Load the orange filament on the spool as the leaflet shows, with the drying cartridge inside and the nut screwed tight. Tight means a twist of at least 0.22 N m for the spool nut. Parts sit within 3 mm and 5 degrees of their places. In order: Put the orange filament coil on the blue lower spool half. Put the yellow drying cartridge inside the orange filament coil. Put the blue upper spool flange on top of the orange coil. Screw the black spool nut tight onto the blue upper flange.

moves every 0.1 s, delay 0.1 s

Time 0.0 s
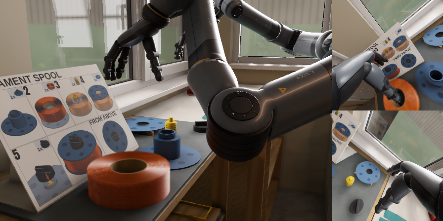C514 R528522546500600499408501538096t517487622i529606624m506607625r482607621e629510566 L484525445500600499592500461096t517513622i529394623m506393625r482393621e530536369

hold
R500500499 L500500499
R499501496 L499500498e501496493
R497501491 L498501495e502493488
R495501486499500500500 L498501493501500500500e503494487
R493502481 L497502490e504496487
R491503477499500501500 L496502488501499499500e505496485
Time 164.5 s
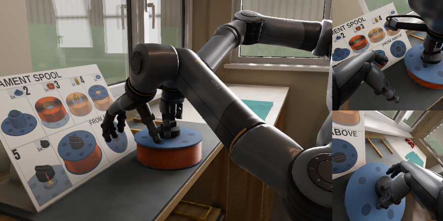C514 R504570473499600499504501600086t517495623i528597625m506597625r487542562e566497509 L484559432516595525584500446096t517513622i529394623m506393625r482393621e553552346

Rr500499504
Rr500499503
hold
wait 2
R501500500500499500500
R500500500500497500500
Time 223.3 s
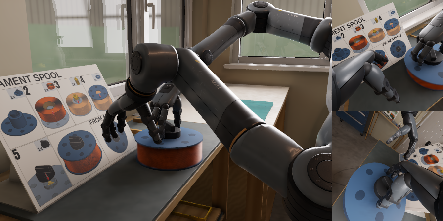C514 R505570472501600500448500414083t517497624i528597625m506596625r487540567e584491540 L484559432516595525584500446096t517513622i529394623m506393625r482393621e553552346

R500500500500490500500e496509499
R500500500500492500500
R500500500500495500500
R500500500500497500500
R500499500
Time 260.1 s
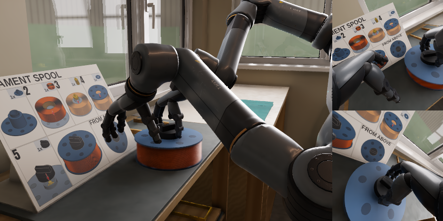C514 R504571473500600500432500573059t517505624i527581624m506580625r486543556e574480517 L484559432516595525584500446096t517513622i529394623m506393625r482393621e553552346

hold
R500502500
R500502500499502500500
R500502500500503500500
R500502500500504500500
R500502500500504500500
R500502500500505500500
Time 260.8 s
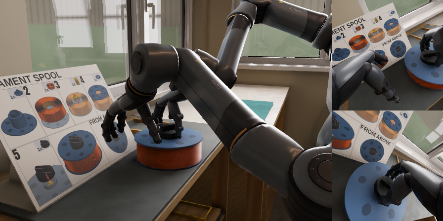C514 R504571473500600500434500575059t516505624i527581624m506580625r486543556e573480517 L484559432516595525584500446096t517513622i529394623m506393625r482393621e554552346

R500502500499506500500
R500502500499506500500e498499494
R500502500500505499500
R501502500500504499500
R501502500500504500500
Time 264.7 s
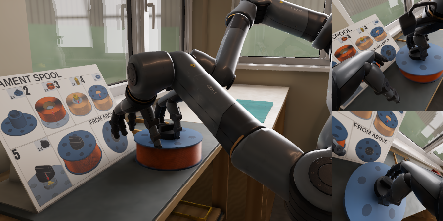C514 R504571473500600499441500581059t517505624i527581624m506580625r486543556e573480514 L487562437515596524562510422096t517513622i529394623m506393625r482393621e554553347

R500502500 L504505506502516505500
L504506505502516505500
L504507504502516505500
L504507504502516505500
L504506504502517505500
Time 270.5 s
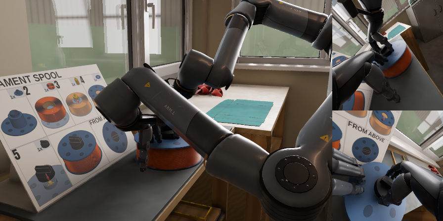C514 R504571473500600500447500585059t516505624i527581624m506580625r486543556e572481513 L492574443508596525479526406096t517513622i529394623m506393625r482393621e548556357

hold
Lm500507501
hold
Lm500507501
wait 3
Rt508530497i499485498m499487497
Rt504513500i500494499m499494499
Rt500499500i500501500m500501500
Rt500499500
Rt500499500i500502500m500502500
R499500500t500499500i500502500m500502500
Rt500497500i500505500m500505500r500500501
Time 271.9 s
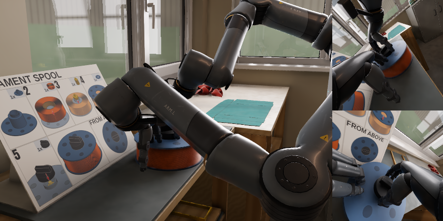C514 R504571473500600500449500586064t515502623i527583624m506582625r486543556e572481513 L492574443508596525479526406096t517513622i529394623m506393624r482393621e548556357

Rt501491500i501512501m500513500r500499504
Rt502486499i501514501m500518500r500499505
Ri502517499m500519500r500499505
Rm500513499r500499505
Ri501506498r500499504
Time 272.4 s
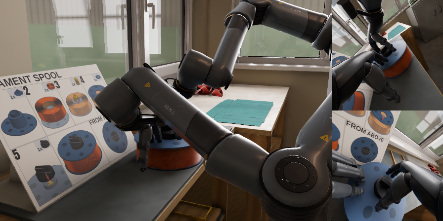C514 R504571473500600500449500586096t517488622i529603624m506603625r487542562e572481513 L492574443508596525479526406096t517513622i529394623m506393624r482393621e548556357

Rr500499504 Lm500506501
hold
hold
hold
Lm500506502
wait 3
R500499500 Lm500506501
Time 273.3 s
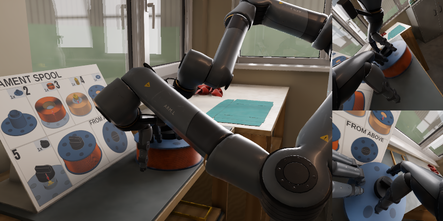C514 R504571473500600500449500586096t517487622i529602625m506607624r487541566e572481513 L492574443508596525479526406096t517513622i529394623m506393625r482393621e548556357

R500496500500498500500
R500493500500497500500 L500502499498499499500
R500490500500496500500 L500501499498498499500m500505501
R501488500500495500500 L499499499498497499500
R501487500500494500500 L499497498498496499500
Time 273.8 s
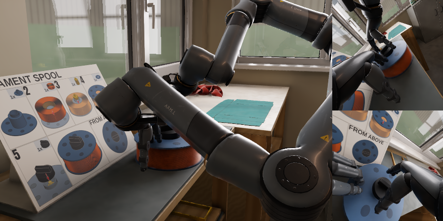C514 R504567473500600500444500583096t517487622i529602625m506607624r487541566e573479515 L492573442509597524482526405096t517513622i529394623m506394625r482393621e548556357

R499486500500493500500 L499495498499496499500m500504500
R499486499500493500500 L499493498499495499500
R500485500500492500500 L499492499499494498500m500497499
R502484501500491500500 L499492498499493498500m500495499
R502484502500491500500e510489508 L499492497499492498500
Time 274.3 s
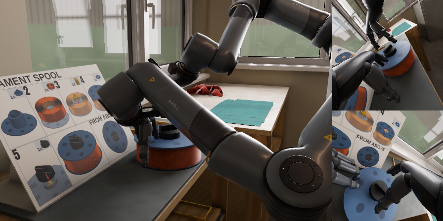C514 R504559473500600500433500574096t517487622i529602625m506607624r487541566e577474519 L491570441509597524492524403096t517513622i529394623m506395625r482393621e549555355

R502485503500491499500e511489509 L499491496499492498500
R502485504500490499500 L498491495499492498500
R502485506500490500500 L498490495499491498500
R503486507500490500500 L498490496499491498500
R505487508499489500500 L498490495499491498500
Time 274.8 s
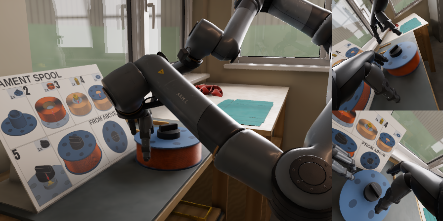C514 R506551476500600500420500560096t517487622i529602625m506607624r487541566e583470525 L490565439509597523509522403096t517513622i529394623m506393624r482393621e550554351

R505487510499489500500 L497491494499490498500
R506489512500489500500 L497491493499490498500
R507491514500489500500 L497491494499490497500
R507493517500489500500e520497519 L497491493499490497500
R508494519500490500500e521498519 L497491492499491498500
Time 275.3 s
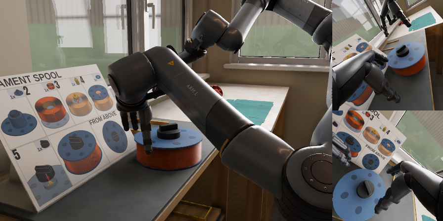C514 R509545483500600499409500542096t517487622i529602625m506607624r487541566e593468535 L488560435510597523528520406096t517513622i529394623m506393624r482393621e552552348

R509494520500490500500e522500520 L497492492499491498500
R510496521500490500500e524502521 L497491493499490498500
R512497524500490500500e526503521 L497491493499491498500
R513496526500490500500e528504521 L496492491499491498500
R512497527500491499500e528505519 L497493491499492498500
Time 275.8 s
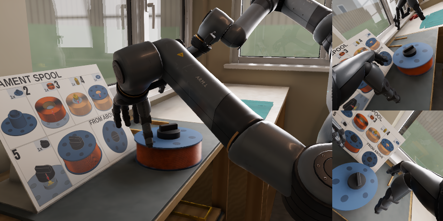C514 R515543495500600500403500524096t517487622i529602625m506607624r487541566e606469547 L486555431509597523544517412096t517513622i529394623m506393624r482393621e554550345

R512499526500492499500e527506516 L497494492499492498500
R512500526500492500500e528506515 L497495493499493498500
R511500526500493500500 L497495494500494498500
R511500525500494500500 L497495494500494499500
R510500523500495500500 L497497493499494499500
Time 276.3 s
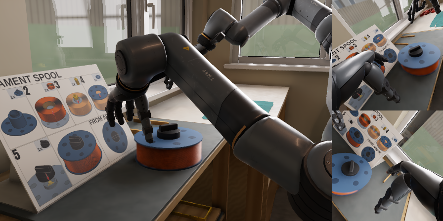C514 R521543509500600500401500511096t517487622i529602625m506607624r487541566e620473554 L484553427510597524556514418096t517513622i529394623m506393624r482393621e555549342

R509500519500496500500 L498497494499496499500
R508501516500496499500 L498497496499497499500
R506501511 L499498498
R503500508500498500500 L500499498500498500500
R502500504500499500500 L500499499
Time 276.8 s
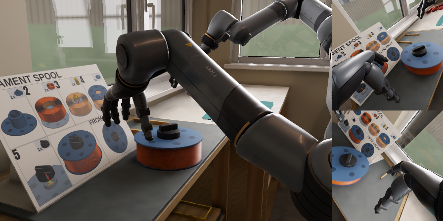C514 R524543517500600500400500504096t517487622i529602625m506607624r487541566e628475557 L484551425510597523561513422096t517513622i529394623m506393624r482393621e555548341

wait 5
R500500500
hold
R500501500
hold
hold
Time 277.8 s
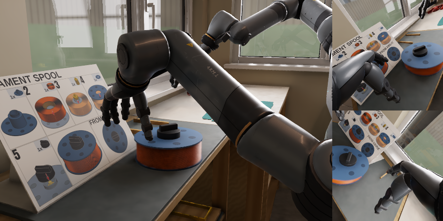C514 R524543517500600500400500504096t517487622i529602625m506607624r487541566e628476557 L484551425509597523561513422096t517513622i529394623m506393624r482393621e555548341

hold
hold
hold
hold
hold
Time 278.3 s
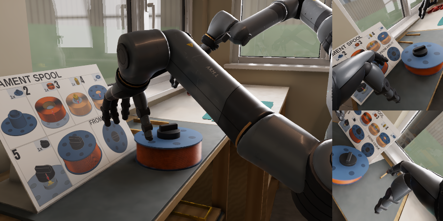C514 R525543517500600500400501504096t517487622i529602625m506607624r487541566e628476557 L484551425509597523561513422096t517513622i529394623m506393624r482393621e555548341

hold
hold
hold
hold
hold
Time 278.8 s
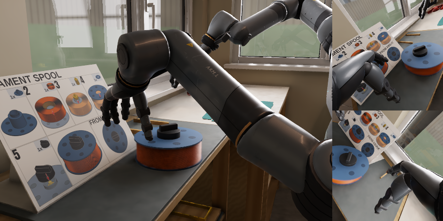C514 R525543517500600500400501504096t517487622i529602625m506607624r487541566e628476557 L484551425509597523561513422096t517513622i529394623m506393624r482393621e555548341

done
